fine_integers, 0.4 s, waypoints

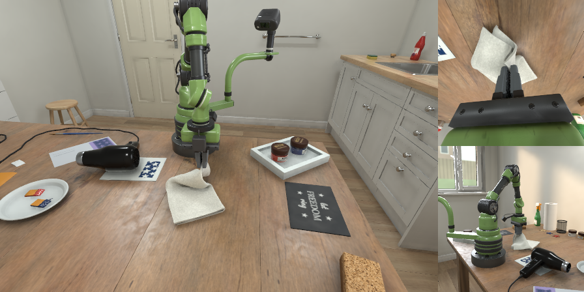R 232 -112 93, 0 0 -100, 65 76 0, 4. Camera 669 -383 424, -70 53 -48, 60 80 0
23181,-11247,9308,10937,29437,22,393

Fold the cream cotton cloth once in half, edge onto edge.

25333,-7482,7651,11607,29195,-19,356
